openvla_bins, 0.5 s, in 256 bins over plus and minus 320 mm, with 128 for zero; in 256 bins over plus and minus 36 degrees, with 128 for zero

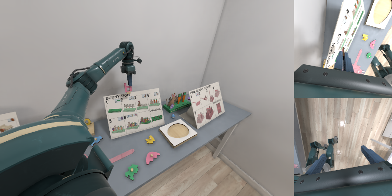R 458 233 -59, 0 87 50, 75 33 -57, 110. L -111 -93 640, 0 87 50, 47 44 -77, 5. Base. Head 41 30. Camera 591, 0 -87 -50

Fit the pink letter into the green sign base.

128 128 128 128 128 128 255 128 128 128 128 128 128 0 186 102 128 128 128
